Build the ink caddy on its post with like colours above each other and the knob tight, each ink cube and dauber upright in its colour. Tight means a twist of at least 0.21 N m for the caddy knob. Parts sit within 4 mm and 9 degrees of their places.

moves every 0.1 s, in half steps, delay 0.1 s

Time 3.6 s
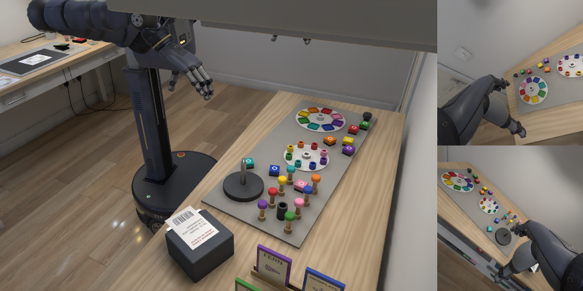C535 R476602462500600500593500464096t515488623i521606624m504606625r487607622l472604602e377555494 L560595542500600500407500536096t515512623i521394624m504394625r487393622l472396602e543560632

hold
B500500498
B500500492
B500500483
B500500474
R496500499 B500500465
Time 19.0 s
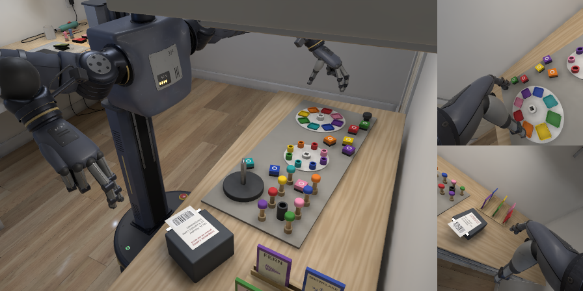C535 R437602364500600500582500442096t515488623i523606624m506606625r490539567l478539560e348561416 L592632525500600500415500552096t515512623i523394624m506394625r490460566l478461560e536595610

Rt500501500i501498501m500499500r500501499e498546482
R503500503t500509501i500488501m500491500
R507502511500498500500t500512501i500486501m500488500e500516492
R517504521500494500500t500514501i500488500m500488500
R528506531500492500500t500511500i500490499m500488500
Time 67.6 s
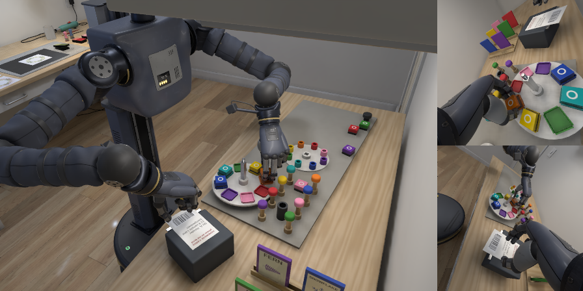C535 R470637381500600500578500562037t515521624i523573625m506573625r490540566l479539559e379601386 L527655434500600500490500599024t516473624i524434625m506434625r490458556l478458551e549624533

L497500497500504500500
L494502493502506500500
L496506493
L499508496
L500510500
L500508502
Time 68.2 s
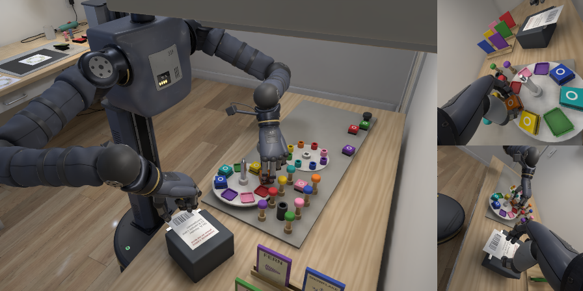C535 R470637381500600500578500562037t515521624i523573625m506573625r490540566l479539559e379601386 L527656432500600500492500600024t515473624i524434625m506434625r490458556l478458551e549625532

L498508502
hold
L498506500
hold
Lm500512495r500499499
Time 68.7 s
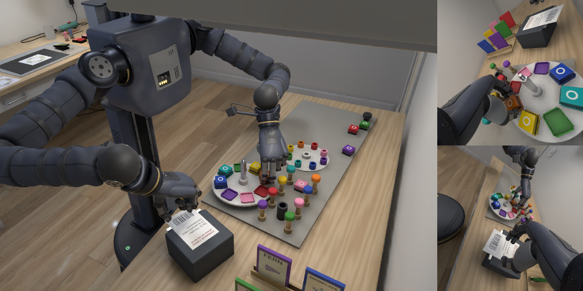C535 R470637381500600500578500562037t515521624i523573625m506573625r490540566l479539559e379601386 L527657433500600500492500600024t515473624i524434625m506434626r490458556l478458551e548625532

L498500500
L498496500
L498496500502500491500
L498496500505500485500
L496496501506502480500
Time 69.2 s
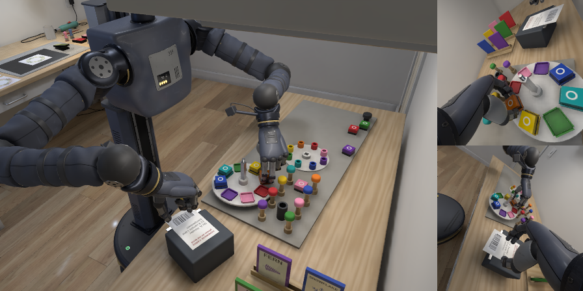C535 R470637381500600500578500562037t515521624i523573625m506573625r490540566l479539559e379601386 L527656433504600501492499600024t515474624i524434625m507434625r490457556l478458550e549624531

L494498499506502482500
L496498501504500489500
hold
hold
hold
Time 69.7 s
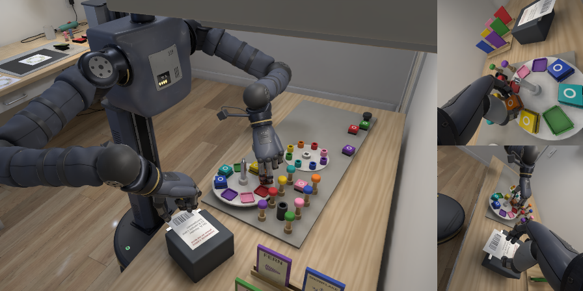C535 R470637381500600500578500562037t515521624i523573625m506573625r490540566l479539559e379601386 L526656433514599504492497600024t515474624i524434625m507434625r490457556l478458550e548622528

L504502499499498504500
L506502499500496508500
L506504501
hold
L500504500
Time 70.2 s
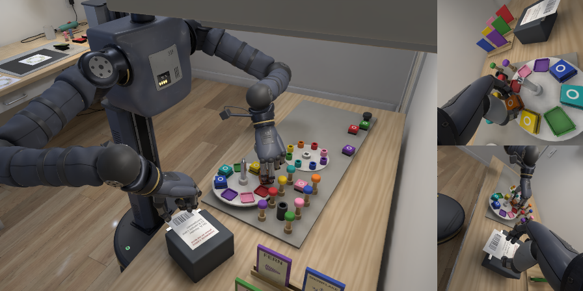C535 R470637381500600500578500562037t515521624i523573625m506573625r490540566l479539559e379601386 L527656433510599505491496600024t515474624i524434625m507434625r490457556l478458550e548623529

L498506500
L498506502
L500506502
hold
hold
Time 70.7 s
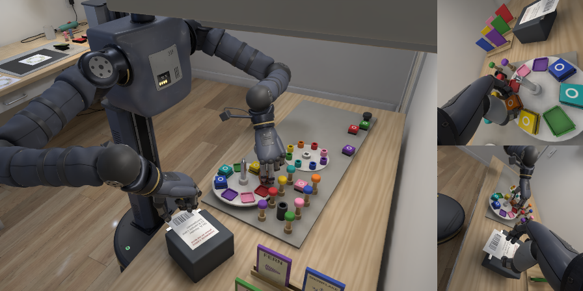C535 R470637381500600500578500562037t515521624i523573625m506573625r490540566l479539559e379601386 L527657433510599504491497600024t515474624i524434625m507434625r490457556l478458550e548623529

hold
Lt501485496i499507498m499509496
Lt500495499i500502499m500503499
Lt500501500i500499500m500499500
Lt500502500i500498500m500498500
Lt500502500i500496500m500496500
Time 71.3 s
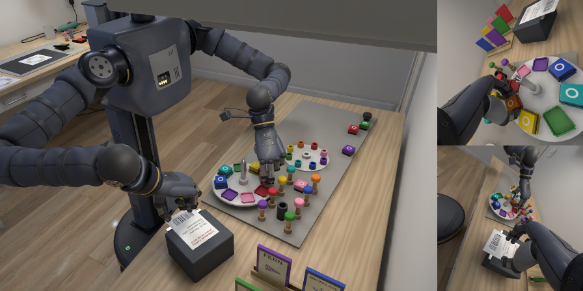C535 R470637381500600500578500562037t515521624i523573625m506573625r490540566l479539559e379601386 L527657433510599504491497600028t515476625i524433625m507433625r490457556l478458550e548624529

Lt500503500i500495500m500495500
L500502500t500503500
L500502500t500502500
hold
Li500497501
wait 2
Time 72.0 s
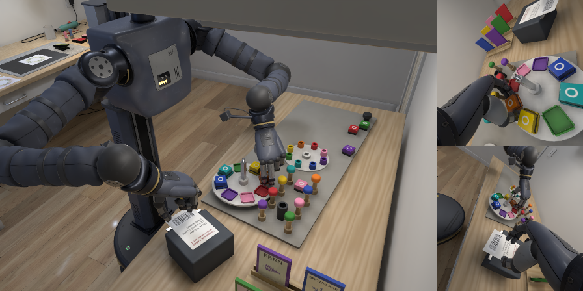C535 R470637381500600500578500562037t515521624i523573625m506573625r490540566l479539559e379601386 L527658433510599504491496600035t515479625i524429625m507428625r490457556l478458550e548624529

L500494500
L500484500498500502500i501497500
L500468498r500500501e508482498
L500456498497498503500i500501500m500499500r500501502l500501501e509476496
L500446500497498503500r500502506l501502505
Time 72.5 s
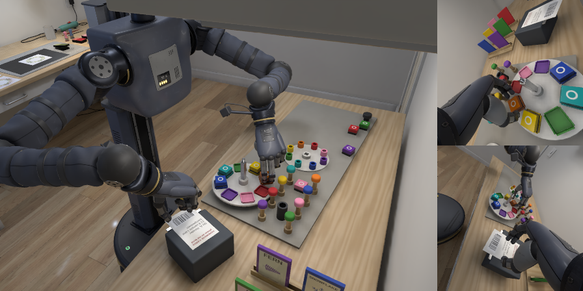C535 R470637381500600500578500562037t515521624i523573625m506573625r490540566l479539559e379601386 L527652433509600503490498600037t515479625i524427625m507428625r490458557l478458551e549621529

L505444503497498505500r500501504l501503505
L521446518497496505500r500501507l501502506
L540454538497490505500
L555472559497482505500r500501504l500500503
L566490571499478504500t500499500r500500502
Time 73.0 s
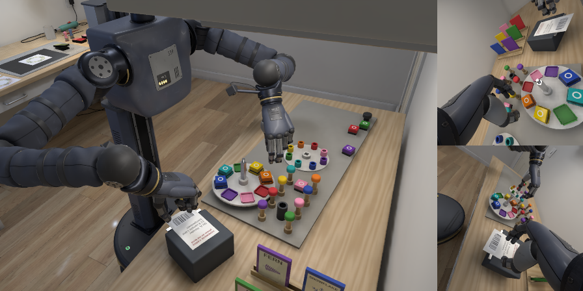C535 R470637381500600500578500562037t515521624i523573625m506573625r490540566l479539559e379601386 L534639440505600500483500598037t515479625i524428626m507427625r490460565l479461558e553616536

L571500576501478504500l500500501
L572500574500476502500l500500501
L570500572498476502500
L570500572498476502500
L573502569500476502500e499486574
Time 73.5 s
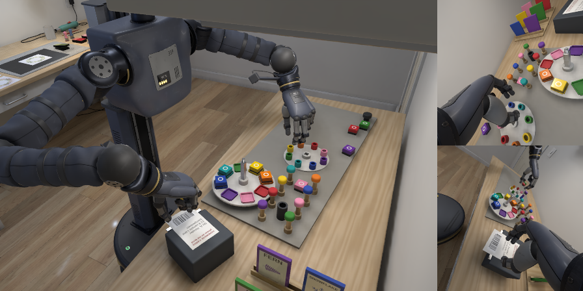C535 R470637381500600500578500562037t515521624i523573625m506573625r490540566l479539559e379601386 L553639459502600500462501592036t515478625i524428626m507427625r490460566l479461559e555616558

L578506564500478502500e497484568
L582510561500478502500
L582514561500476502500
L583512559500476500500
L587510556500476500500
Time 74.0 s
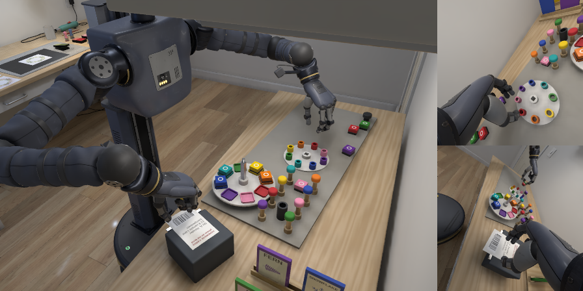C535 R470637381500600500578500562037t515521624i523573625m506573625r490540566l479539559e379601386 L574642476500600500443500582036t515478625i524428626m507427625r490460566l479461560e553613574

L588510554500476500500
L588512554500478500500
L588514552500478498500
L586514552500476498500
L584516554500476500500
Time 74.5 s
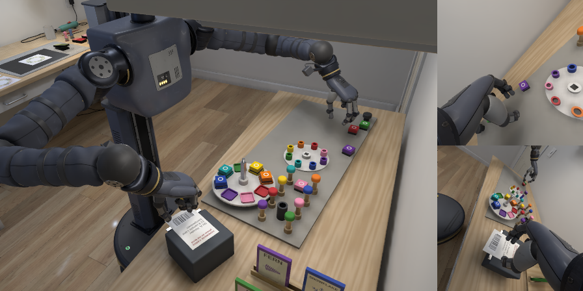C535 R470637381500600500578500562037t515521624i523573625m506573625r490540566l479539559e379601386 L598645490500600500427500568036t515478625i524428626m507427625r490460566l479461560e551612581

L580520553500478500500e498492509
L568528544500482498500
L553536535502486498500
L534544521502490500500
L516542507
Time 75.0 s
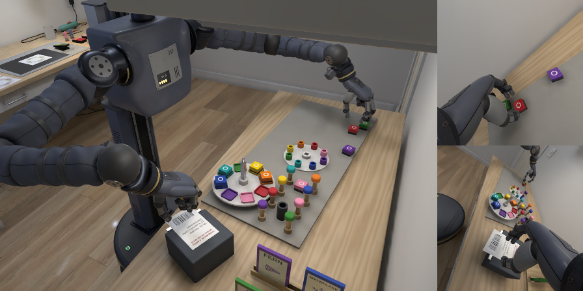C535 R470637381500600500578500562037t515521624i523573625m506573625r490540566l479539559e379601386 L614653501500600500417500556036t515478625i524428626m507427625r490460566l479461560e551612582

L504542499
L502536498
L500530498
L498524500
hold
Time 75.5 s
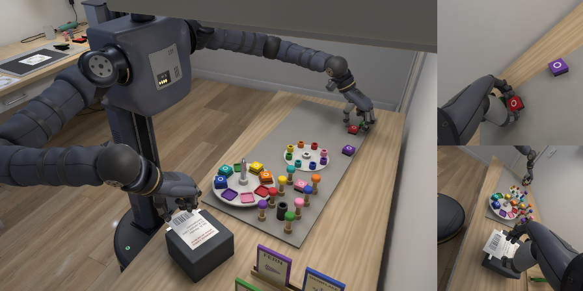C535 R470637381500600500578500562037t515521624i523573625m506573625r490540566l479539559e379601386 L615663500500600500417500556036t515478625i524428626m507427625r490460566l479461560e550616581

L500502500
L500500500
hold
Lt500496500i500505500m499504500
Lt500495500i500506500m499505500
Lt500495500i500506500
Lt500495500i500506500m500505500
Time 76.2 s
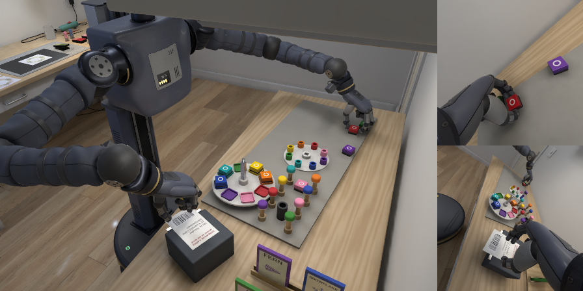C535 R470637381500600500578500562037t515521624i523573625m506573625r490540566l479539559e379601386 L615663500500600500417500556028t515475625i524432626m506431625r490460566l479461560e550616581

Lt500500499i500501500m500505500
Lt500494499i499504499m500502500
Lt501486496i499507498m500504498r500500497l500499498
Lt502478494i498510497m500506497l501500497
Lt502478494m500508497r500500497l501500497
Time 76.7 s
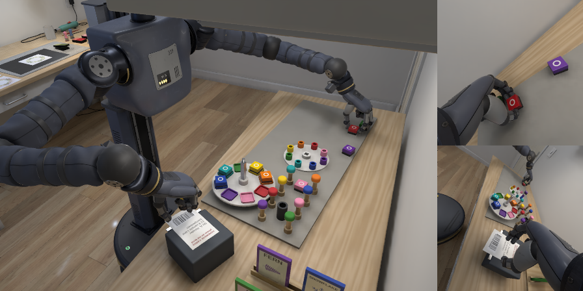C535 R470637381500600500578500562037t515521624i523573625m506573625r490540566l479539559e379601386 L615663500500600500417500556026t515474624i524434626m506433625r490460565l479461558e550616581

L500498500i498511497m500509497r500500497l501500498
L500492500r500500497l500500498
L500482498m499509496r500500497l500500498
L500466498r500500497l500500498
L498454498
